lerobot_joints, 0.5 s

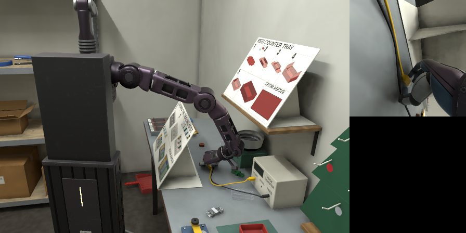R joints -4 78 -82 50 -160 -74 145, 165 -499 3, 61 8 -79, -14 99 0, 16, tips 14 20 90, 14 59 91, 6 37 62, -8 34 55, -18 33 50. Torso joints 692. Base. Camera -1031 -401 705, 93 5 -35, 6 -100 1
{"j1.pos": -3.7, "j2.pos": 77.9, "j3.pos": -81.6, "j4.pos": 50.2, "j5.pos": -159.5, "j6.pos": -74.2, "j7.pos": 145.0, "grip.pos": 20, "thumb_x.pos": 13.9, "thumb_y.pos": 19.6, "thumb_z.pos": 90.3, "index_x.pos": 14.0, "index_y.pos": 59.2, "index_z.pos": 91.2, "middle_x.pos": 5.6, "middle_y.pos": 36.9, "middle_z.pos": 62.1, "ring_x.pos": -8.5, "ring_y.pos": 34.0, "ring_z.pos": 55.4, "little_x.pos": -18.2, "little_y.pos": 33.0, "little_z.pos": 50.2, "t1.pos": 691.7, "forward.pos": 0.0, "left.pos": 0.0, "turn_left.pos": 0.0}

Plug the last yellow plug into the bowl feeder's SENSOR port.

{"j1.pos": -5.4, "j2.pos": 76.9, "j3.pos": -82.0, "j4.pos": 46.6, "j5.pos": -158.4, "j6.pos": -77.3, "j7.pos": 144.1, "grip.pos": 20, "thumb_x.pos": 13.8, "thumb_y.pos": 19.5, "thumb_z.pos": 90.3, "index_x.pos": 13.6, "index_y.pos": 59.2, "index_z.pos": 91.1, "middle_x.pos": 5.6, "middle_y.pos": 36.7, "middle_z.pos": 61.5, "ring_x.pos": -8.5, "ring_y.pos": 34.3, "ring_z.pos": 55.2, "little_x.pos": -17.7, "little_y.pos": 33.0, "little_z.pos": 49.6, "t1.pos": 691.7, "forward.pos": 0.1, "left.pos": -0.1, "turn_left.pos": 0.0}
